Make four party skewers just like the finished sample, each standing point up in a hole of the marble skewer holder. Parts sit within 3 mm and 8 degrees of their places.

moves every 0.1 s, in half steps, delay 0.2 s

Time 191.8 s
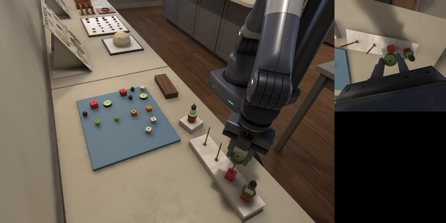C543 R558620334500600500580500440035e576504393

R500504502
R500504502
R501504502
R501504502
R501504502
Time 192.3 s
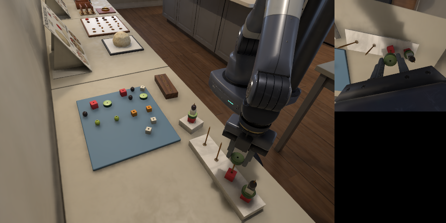C543 R558621334500600500580500440035e576504393

R502506500
R502506500
R500508500
R500508502
R500510500
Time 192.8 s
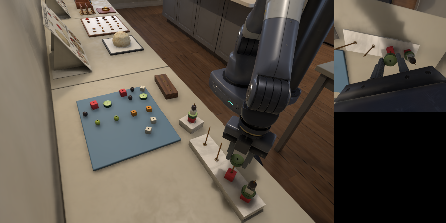C543 R559623334500600500580500440035e576505391

R502510500
R502510500
R500510502
R500510502
R499510504
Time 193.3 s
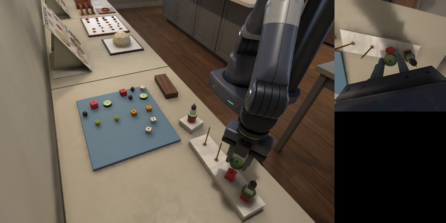C543 R559626333500600500580500440035e576507389

R501510504
R501510502
R501510502
R500510502
R500510502
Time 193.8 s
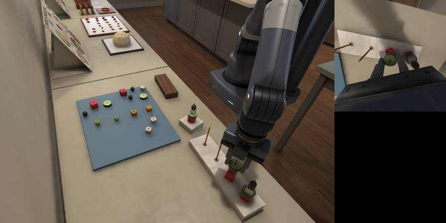C543 R559629333500600500580500440035e575508388

R500510502
R500510502
R500508502
R501508502
R501510502
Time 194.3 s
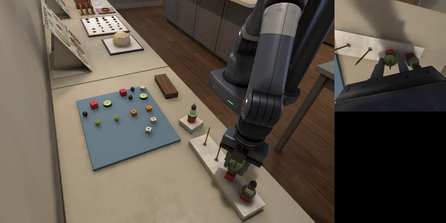C543 R559633333500600500580500440035e575510386

R500508502
R500504502
R500502502
hold
R500502502
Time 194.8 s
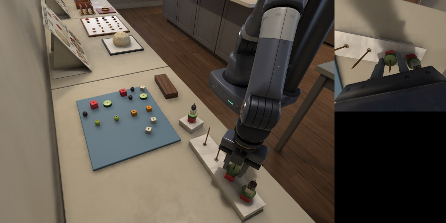C543 R559635333500600500580500440035e574511385

R500504502
hold
R501500502
R501502502
hold
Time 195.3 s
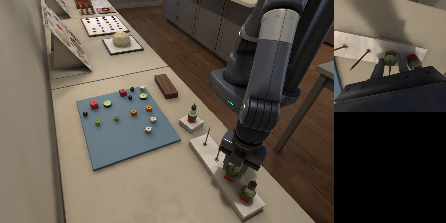C543 R559636333500600500580500440035e574511385

R500502502
R500502502
R500502502
R500498502
hold
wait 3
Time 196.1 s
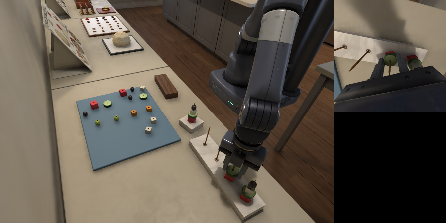C543 R559636333500600500580500440035e574511384

hold
R500500502500500500512
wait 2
R500498502
R500486502
R500468502
R501450502
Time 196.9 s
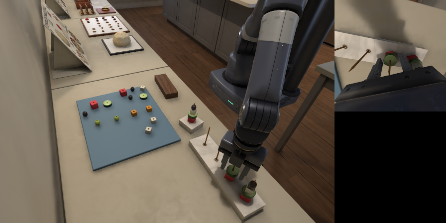C543 R559636334500600500580500440047e574511385

R502438500
R502436500
R501442502
R500460502
R500482502
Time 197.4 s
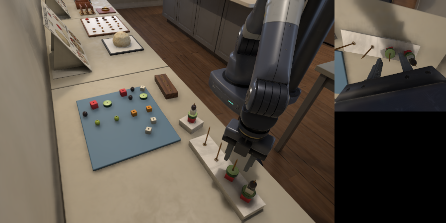C543 R559621333500600500580500440047e577504393

hold
R500498502
hold
hold
R487500511500496500500
R474500521500494500503
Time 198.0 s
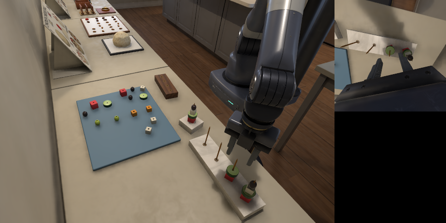C543 R559618333500600500580500440047e577503394

R464498528500494500500
R459500533500492500497
R449502541500490500500
R444504544500488500497
R438504545500488502500
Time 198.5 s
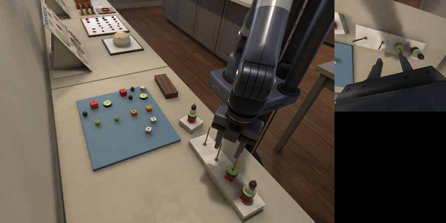C543 R549618341500600500585500447047e572502398

R433506547500486502497
R430510549500486500500
R429514553500486500500
R427516554500486500500
R425516554500484500497
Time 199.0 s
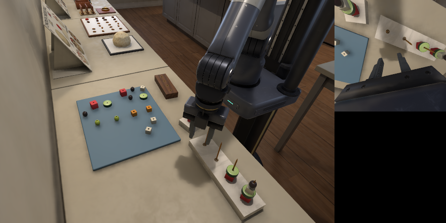C543 R530621354500600500591499458041e564502403

R423516553500484502500
R425518556500484502500
R427516556500486500500
R428516552502488500500
R430514551
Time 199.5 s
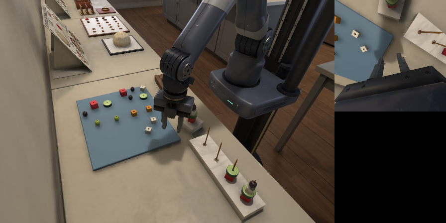C543 R510626369501600499596499472038e552505407

R439516549500498502503
R451528540
R464544530500500500497
R478552515
R492552506501500502496
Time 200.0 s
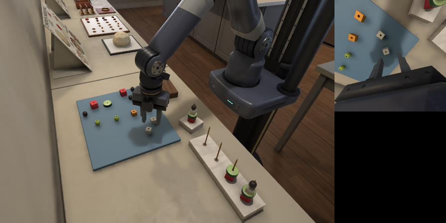C543 R494634380501600500597499475041e540511410

R500546502
R500536502
R500520502
hold
hold
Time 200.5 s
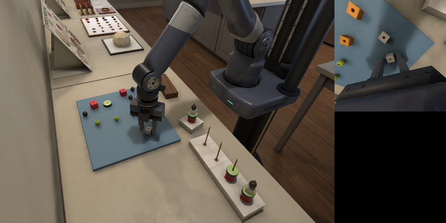C543 R493645381500600500597500475037e535517407

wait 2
R503504503
R505508503
R506506501
R502502500
hold
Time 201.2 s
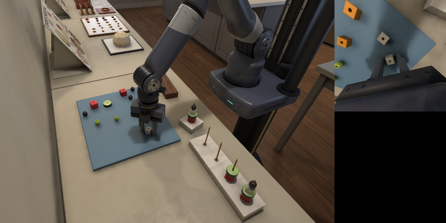C543 R494646381500600500597500475037e534518407

hold
R501500502498500500497
hold
R501498502500500500497
hold
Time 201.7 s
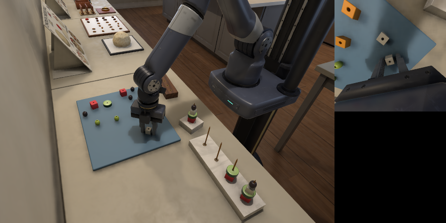C543 R493646381500600500597500475031e534518407

R500498500500500500497
hold
R501500502500500500497
hold
R501498502500500500497
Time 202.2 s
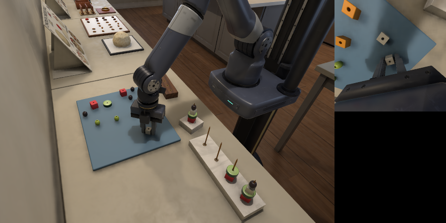C543 R493646381500600500597500475025e534518407

hold
R500498500500500500497
hold
R501498502500500500497
hold
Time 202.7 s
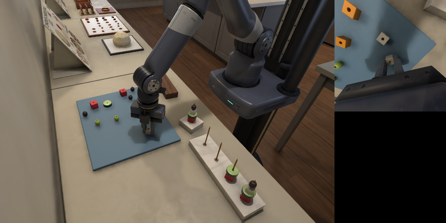C543 R493646381500600500597500475020e534518407

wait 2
R502484500
R502468500
R504454499
R507446498500502500500
R522448487500506500500
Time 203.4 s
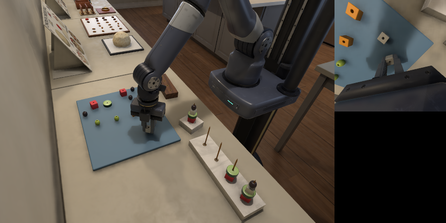C543 R494642381500600500597500475020e537514409

R539456476500510500500
R552464465500512500500
R562468457500514500500
R570470451500514500500
R576470451498514500500
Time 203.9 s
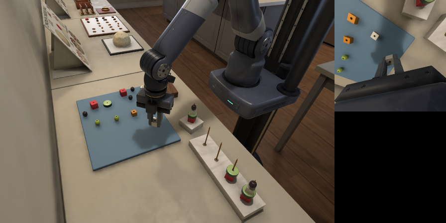C543 R505629373500600500594500466020e548507408

R574470450498516500500
R574470450500516500500
R576472449500516498500
R579472447499514498500
R575472446498514500500
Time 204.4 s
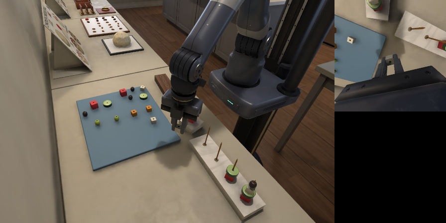C543 R525621358500600500588500452020e561502405

R572474448500514500500
R570476451500514500500
R567478455499512498500
R562484457
R559492459
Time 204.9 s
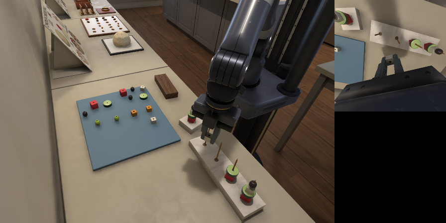C543 R543615345499600500582501442020e572500401

R554500464500500500500
R546508470
R529518482
R512524495
R502518500
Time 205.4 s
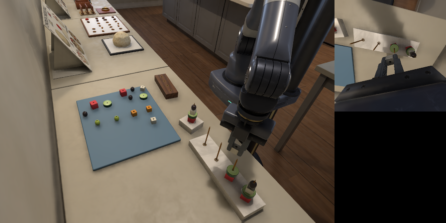C543 R558615335500600500581500441020e577502396

hold
hold
hold
hold
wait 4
R500500502
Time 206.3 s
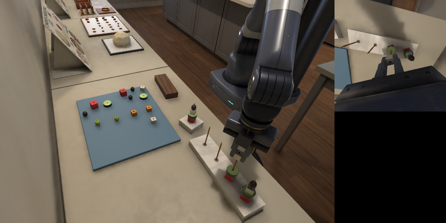C543 R558618334500600500581500441020e577503394

R502502500
R502504499
R502502499
R502502500
R501504502
hold
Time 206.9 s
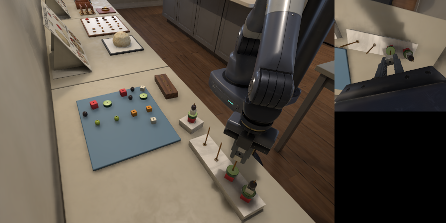C543 R559619334500600500581500441020e577504394

R500504502
R500504502
R500506502
R500506502
R500506500
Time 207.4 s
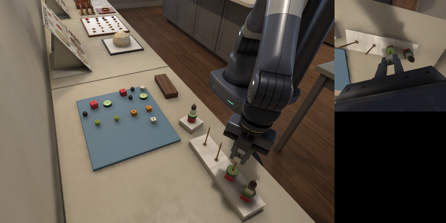C543 R559620334500600500581500441020e576504393

R500508500
R500510500
R500508500
R500508500
R500510500
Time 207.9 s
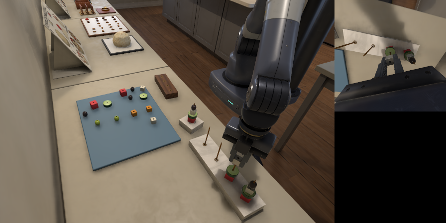C543 R559623333500600500581500441020e576505391

R500512502
R501512502
R501510502
R500508502
R500508502
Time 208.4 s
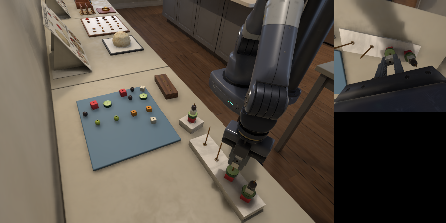C543 R559627333500600500581500441020e576507389

R500510502
R499510504
R499508504
R501508502
R502508500
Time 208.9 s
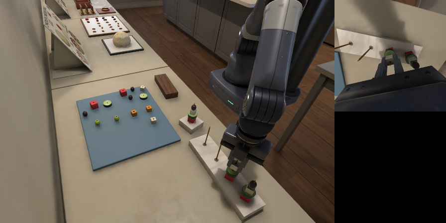C543 R559629333500600500581500441020e575508388

R500506502
R500502502
R500502502
R501502502
R501502502
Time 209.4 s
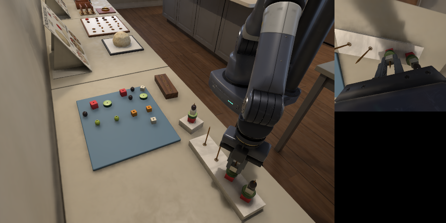C543 R559631333500600500581500441020e575509387

R501502502
R501502502
R500502502
R500502502
R500502502
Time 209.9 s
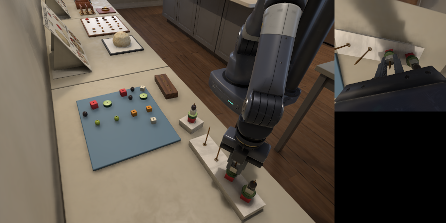C543 R559632333500600500581500441020e575510386

R500502502
R500502502
hold
R500502500
hold
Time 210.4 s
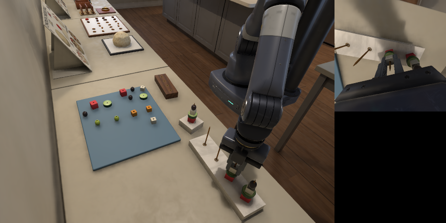C543 R559633333500600500581500441020e575510386

R500498502
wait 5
R500500502500500500512
hold
hold
R502498500
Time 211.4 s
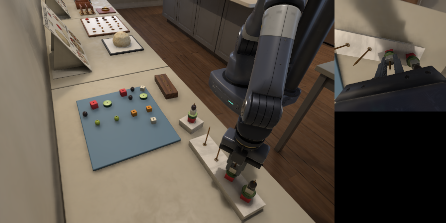C543 R559633333500600500581500441028e574510386

R502488500
R500462502
R500438502
R501428502
R501436502
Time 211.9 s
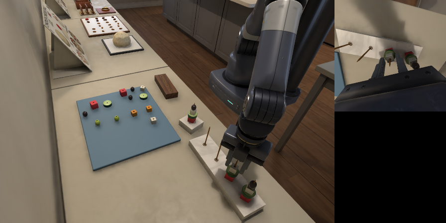C543 R559623333500600500581500441032e576507390

R501466502
R500492502
R500500502
hold
hold
